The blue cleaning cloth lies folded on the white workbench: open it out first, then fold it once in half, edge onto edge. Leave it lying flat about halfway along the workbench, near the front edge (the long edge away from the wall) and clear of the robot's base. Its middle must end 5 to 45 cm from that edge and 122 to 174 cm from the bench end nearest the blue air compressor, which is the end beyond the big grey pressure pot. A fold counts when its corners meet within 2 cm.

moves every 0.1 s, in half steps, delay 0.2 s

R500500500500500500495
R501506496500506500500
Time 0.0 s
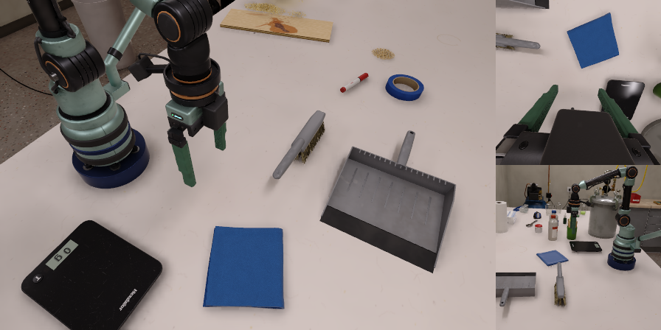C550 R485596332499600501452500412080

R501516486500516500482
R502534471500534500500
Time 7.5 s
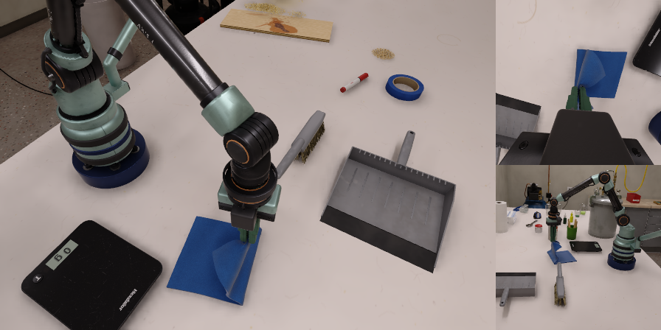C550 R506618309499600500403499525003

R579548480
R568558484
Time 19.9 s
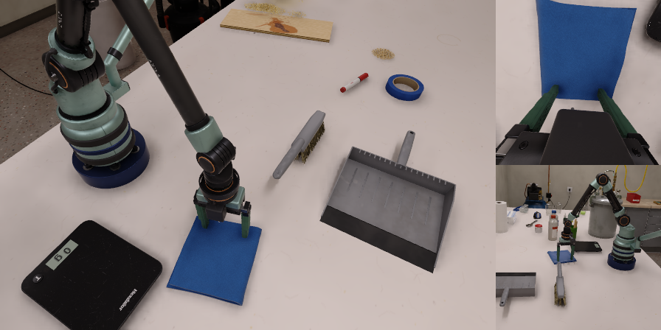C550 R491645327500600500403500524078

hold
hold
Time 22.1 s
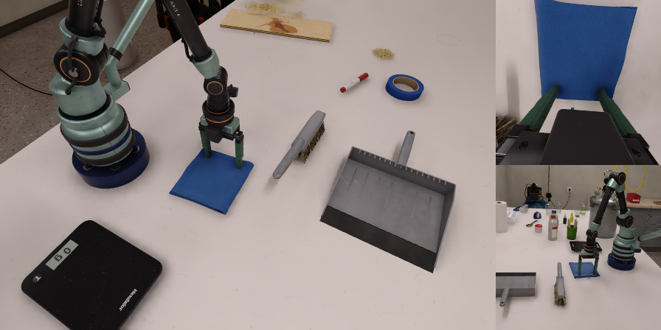C550 R486645378500600500409500541078

R481502591500506500500
R481502591500504500500
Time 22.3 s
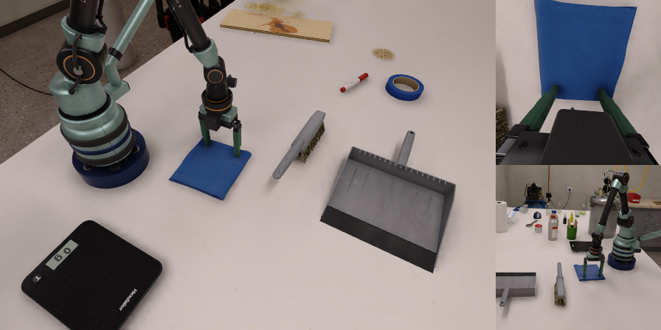C550 R484645388500600500410500543078

R479502590500504500500
R480502585500504500500
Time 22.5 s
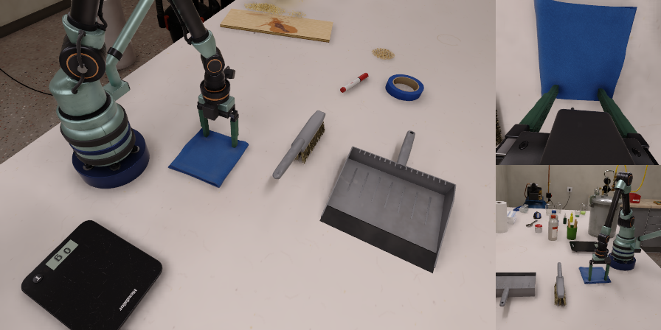C550 R482645397500600500410500545078

R483502578500504500500
R487502563500504500500
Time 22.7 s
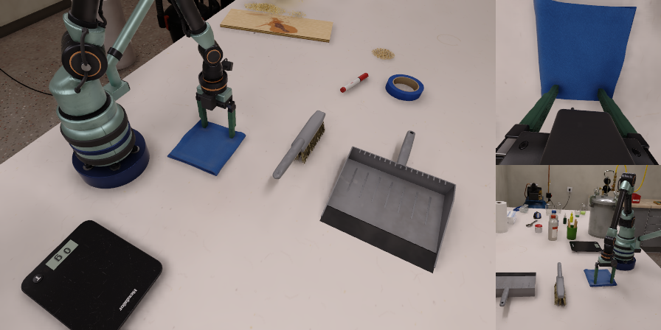C550 R480645405500600500411500546078

R490502543
R493502525501502498500
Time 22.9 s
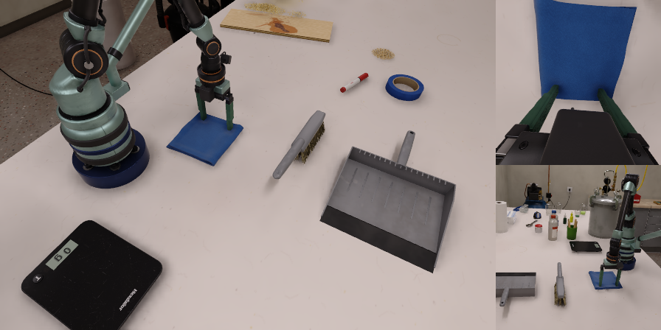C550 R479645413500600500412500547078

R497502513
hold
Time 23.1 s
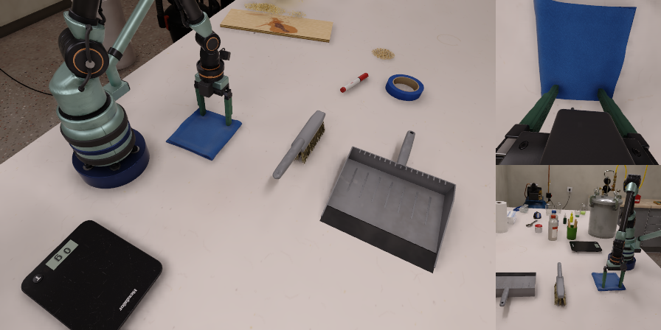C550 R478645416500600500412500548078

hold
R500490500
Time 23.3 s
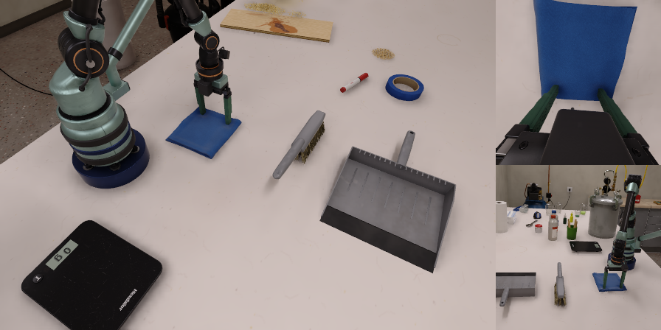C550 R478645417500600500412500548078

R500476500
R500452500
